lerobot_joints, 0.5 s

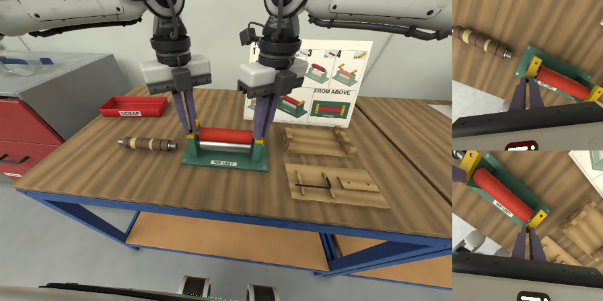R joints 118 17 -100 83 -64 91 33, 467 -51 123, 0 0 -100, 52 -86 0, 9. L joints 119 31 -103 91 -66 93 90, 470 139 122, 0 0 -100, 53 -85 0, 9. Torso joints 204. Base. Head 6 46. Camera 150 8 375, 69 7 -72, 10 -100 0
{"right_j1.pos": 117.6, "right_j2.pos": 17.0, "right_j3.pos": -100.5, "right_j4.pos": 83.1, "right_j5.pos": -63.5, "right_j6.pos": 91.4, "right_j7.pos": 32.7, "right_grip.pos": 7, "left_j1.pos": 118.9, "left_j2.pos": 30.7, "left_j3.pos": -102.6, "left_j4.pos": 90.7, "left_j5.pos": -65.6, "left_j6.pos": 92.5, "left_j7.pos": 89.9, "left_grip.pos": 7, "t1.pos": 204.3, "forward.pos": 0.0, "left.pos": 0.0, "turn_left.pos": 0.0, "pan.pos": 5.6, "tilt.pos": 45.7}

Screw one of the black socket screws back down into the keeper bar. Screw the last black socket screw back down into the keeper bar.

{"right_j1.pos": 122.4, "right_j2.pos": 15.5, "right_j3.pos": -107.8, "right_j4.pos": 82.6, "right_j5.pos": -57.9, "right_j6.pos": 87.2, "right_j7.pos": 91.0, "right_grip.pos": 0, "left_j1.pos": 113.7, "left_j2.pos": 31.2, "left_j3.pos": -95.4, "left_j4.pos": 90.2, "left_j5.pos": -69.6, "left_j6.pos": 97.0, "left_j7.pos": 29.4, "left_grip.pos": 0, "t1.pos": 204.6, "forward.pos": 0.0, "left.pos": 0.0, "turn_left.pos": 0.0, "pan.pos": 5.6, "tilt.pos": 45.7}
